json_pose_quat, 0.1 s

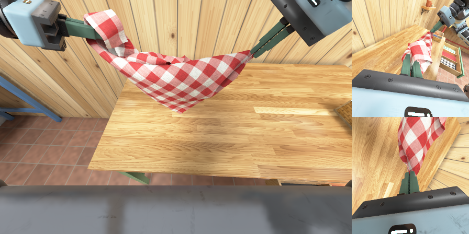R 498 -200 1110, 35 23 -91, 70 58 42, 2. L 504 159 1143, 36 -88 -32, -92 -38 1, 4. Base. Head 0 55. Camera 203 0 1250, 57 0 -82, 0 -100 0
{"right": {"position": [0.498, -0.200, 1.110], "rotation": [0.111, 0.420, 0.881, 0.185], "gripper": 0.002}, "left": {"position": [0.504, 0.159, 1.143], "rotation": [0.326, 0.676, -0.451, 0.483], "gripper": 0.004}, "base": [0.000, 0.000, 0.000], "head": [0.001, 0.960]}

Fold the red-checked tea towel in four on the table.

{"right": {"position": [0.472, -0.215, 1.135], "rotation": [0.127, 0.424, 0.874, 0.203], "gripper": 0.000}, "left": {"position": [0.476, 0.163, 1.144], "rotation": [0.328, 0.673, -0.464, 0.473], "gripper": 0.006}}
